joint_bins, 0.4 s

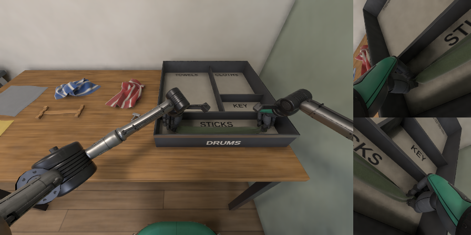R joints 42 62 -48 91 51 -64 24, 516 -388 28, -22 -13 -97, 97 -2 -22, 0, tips 15 39 124, 23 51 126, 3 50 124, -13 47 122, -27 49 109. L joints 51 11 -60 83 21 -91 52, 514 11 28, -23 13 -96, -97 -3 23, 0, tips 16 -39 125, 23 -53 126, 5 -48 125, -13 -47 122, -27 -49 109. Torso joints 282. Base. Head 0 43. Camera 119 0 535, 67 0 -74, 0 -100 0

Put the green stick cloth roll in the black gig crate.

131 124 128 123 129 123 126 0 128 128 128 128 128 128 128 128 128 128 128 128 128 128 128 130 125 129 121 130 128 127 0 128 128 128 128 128 128 128 128 128 128 128 128 128 128 128 128 128 128 128 128 128
